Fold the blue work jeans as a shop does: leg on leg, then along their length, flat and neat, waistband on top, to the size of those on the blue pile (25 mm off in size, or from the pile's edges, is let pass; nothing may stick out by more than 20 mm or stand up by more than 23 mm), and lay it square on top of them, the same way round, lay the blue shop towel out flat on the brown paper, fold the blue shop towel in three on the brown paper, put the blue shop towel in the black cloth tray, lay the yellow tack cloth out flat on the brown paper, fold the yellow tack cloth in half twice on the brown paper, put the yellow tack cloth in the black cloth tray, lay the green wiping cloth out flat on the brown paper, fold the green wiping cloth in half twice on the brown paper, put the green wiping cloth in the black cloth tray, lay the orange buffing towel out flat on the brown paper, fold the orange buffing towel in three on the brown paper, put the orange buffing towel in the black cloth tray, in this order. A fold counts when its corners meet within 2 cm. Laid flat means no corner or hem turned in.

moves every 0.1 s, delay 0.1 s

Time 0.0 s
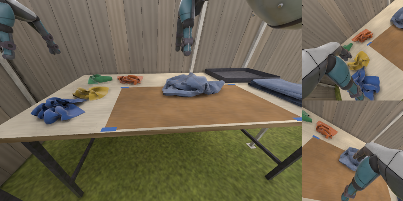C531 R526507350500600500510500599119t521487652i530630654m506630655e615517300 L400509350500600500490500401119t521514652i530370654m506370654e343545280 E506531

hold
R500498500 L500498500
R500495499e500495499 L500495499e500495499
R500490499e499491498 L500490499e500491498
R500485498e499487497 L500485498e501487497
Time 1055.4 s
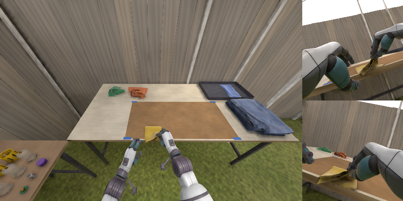C542 R513675348463569562500433574000t519552653i535562655m505567655e567658186 L479681328541557571499578438062t521483653i530401655m506401654e422649169 E500542

L500499500501500500500e489499504
Le489499503
R500497501 Le490500505
Le489499504
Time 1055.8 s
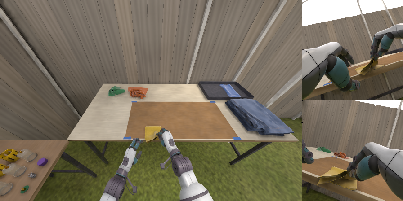C542 R513675349463569562500433574000t519552653i535562655m505567655e567658187 L479681329541556572499579439062t521483653i530401655m506401654e417649171 E500542

R500500500 L501501500e491499504
R500502498502500500500 L504504500
R500506496503500500500 L508509498501500500500
R500507495503500500500 L510510498
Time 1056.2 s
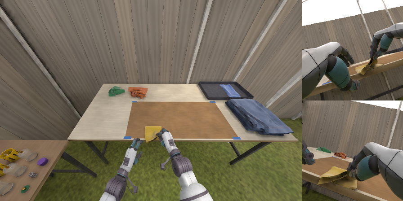C542 R513676349463568563500432573000t519552653i535562655m505567655e568658187 L480683329541556572499579439062t521483653i530401655m506401654e415649173 E500542

R500506496504500500500 L510510498501500500500
R500507496504500500500 L509509498501500500500
R500507496504500500500 L509509499501500500500
R500507496503500500500 L509510500
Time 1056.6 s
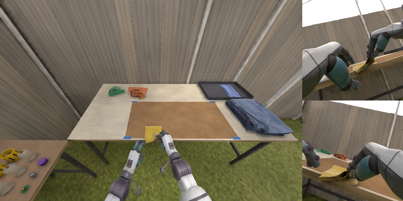C542 R513679347463564567500428569000t519552653i535562655m505567655e570657185 L484687329541555573499580440062t521483653i530401655m506401654e418650173 E500542

R499507496503500500500 L509510501501500500500
R499507495504500500500 L507511503
R499509495504500501500 L506510506
R499509495504500501500 L506511507
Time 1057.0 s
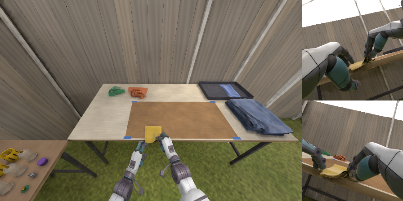C542 R513682345463560571500424565000t519552653i535562655m505567655e571657184 L488691330541554574500581441062t521483653i530401655m506401654e421652175 E500542

R500509496504500500500 L505510506
R500506497 L503506503
R500502499
L499500500
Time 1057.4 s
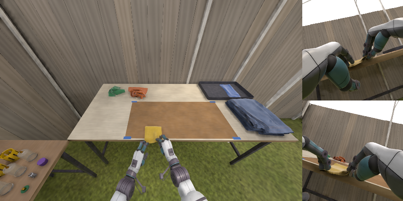C542 R513684344463557573500421562000t519552653i535562655m505567655e573656183 L490694332541554574500581441062t521483653i530401655m506401654e422654178 E500542

hold
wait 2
Lt500483500i500487500m500487501
Lt497487501i500488500m500486501
Lt497487501i500489500m500486501
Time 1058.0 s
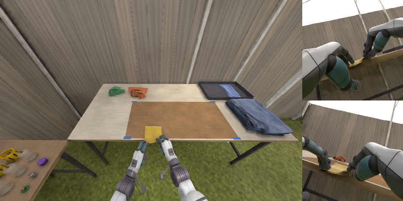C542 R513685344463557573500421562000t519552653i535562655m505567655e573656184 L489694332541554574500581441062t521481653i530398655m506399655e422654178 E500542

Lt499487500i500494500m500488499
Lt502485499i500495500m500489499
Lt503484499i500496500
Lt502489499i500496500
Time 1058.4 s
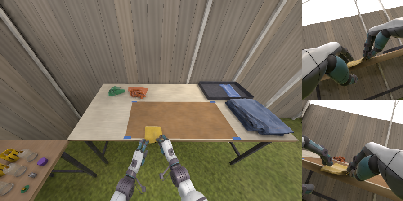C542 R513685344463557573500421562000t519552653i535562655m505567655e573656184 L489694332541554574500581441058t520462654i530386655m506381655e422654178 E500542

Li500496500m500499500
Li500496500
Li500496500
hold
hold
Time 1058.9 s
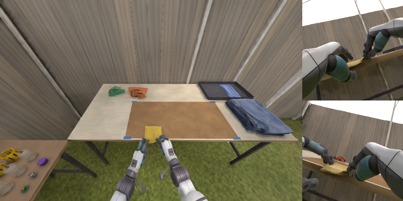C542 R513685344463557573500421562000t519552653i535562655m505567655e573656184 L489694332541554574500581441053t522451653i530379655m506377655e422654178 E500542

L500500505
L500499510
L501499511
L501499510
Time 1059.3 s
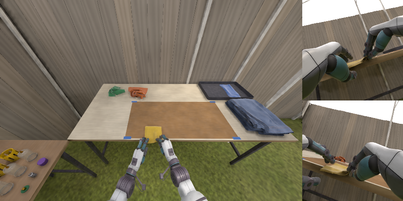C542 R513685344463557573500421562000t519552653i535562655m505567655e573656184 L489694334541554574500581441053t522451653i530378655m506377655e423655180 E500542

L501498510
L500498511
L500499511
L500499510
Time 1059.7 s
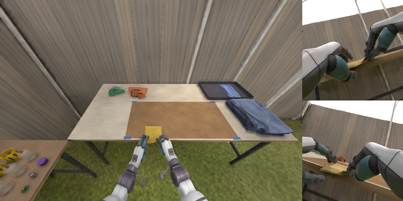C542 R513685344463557573500421562000t519552653i535562655m505567655e573656184 L490694339541554574500581441053t522451653i530378655m506377655e423656184 E500542

L500498510
L499498510
L499495507
L500491503
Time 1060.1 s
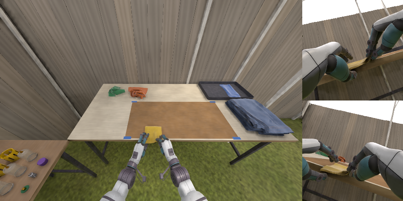C542 R513685344463557573500421562000t519552653i535562655m505567655e573656184 L490693343541554574500581441053t522451653i530378655m506377655e423658188 E500542

L500489501
L500489500
L500489500
L500490499
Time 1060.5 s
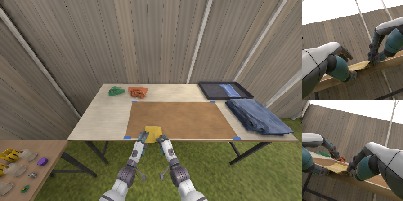C542 R513685344463557573500421562000t519552653i535562655m505567655e573656184 L490688344541554574499581441053t522451653i530378655m506377655e424657187 E500542

L500494499
hold
hold
hold
Li500508501m500514500
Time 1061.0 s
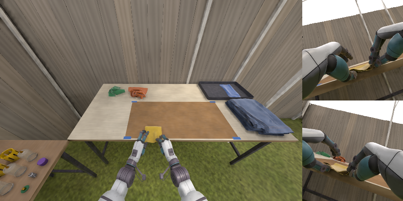C542 R513685344463557573500421562000t519552653i535562655m505567655e573656184 L490686344541554574500581441053t522451653i530378655m506377655e424657186 E500542

Li500514502
Li502514502m498507503
Li502514501m498509502
Li501514500m499509501
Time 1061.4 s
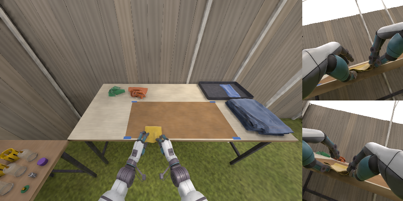C542 R513685344463557573500421562000t519552653i535562655m505567655e573656184 L490686344541554574500581441041t522451653i531392657m505388656e424657186 E500542

Li500514500m500512500
Li499512500m501511500
Li499511500m501510500
Lt500501500i499511499m501511499
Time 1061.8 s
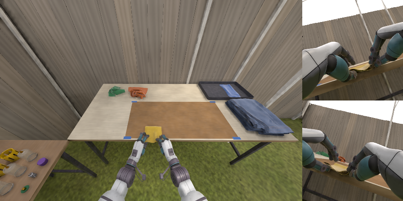C542 R513685344463557573500421562000t519552653i535562655m505567655e573656184 L490686344541554574500581441025t522451653i531408657m504403657e424657186 E500542

Li500511498m500511498
Li500511498m500510498
Li500510499m500510499
Lt500502500i499503499m501503499
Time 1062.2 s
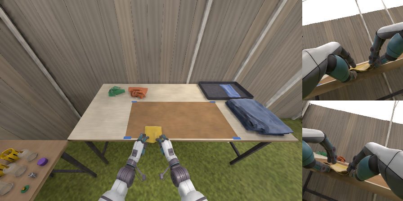C542 R513685344463557573500421562000t519552653i535562655m505567655e573656184 L490686344541554574500581441012t522452653i531422655m505416655e424657186 E500542

Lt500499501i499504500m501504500
Li499505500m501505500
Lt500497500i500505500
Lt500495500i500506500m500506500
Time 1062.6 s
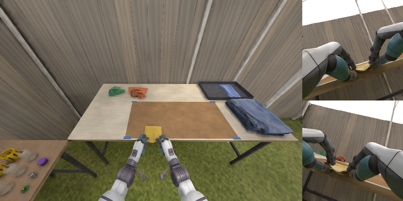C542 R513685344463557573500421562000t519552653i535562655m505567655e573656184 L490686344541554574500581441006t522451654i530428655m506422655e424657186 E500542

Lt500494500i500506500m500506500
Li500506500m500506500
Lt500495499i500508499m500506500
Lt500497499i500504499m500506500
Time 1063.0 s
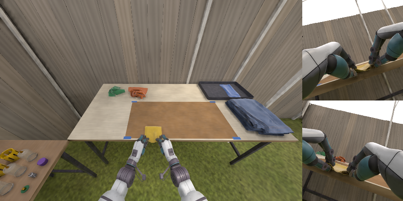C542 R513685344463557573500421562000t519552653i535562655m505567655e573656184 L490686344541554574500581441000t522450655i530431656m506429655e424657186 E500542

Lm500506499
Lm500507499
Lt500494498i499506498m500502498
Lt501485495i499511496m500505497
Lt503475491i499517494m501508496
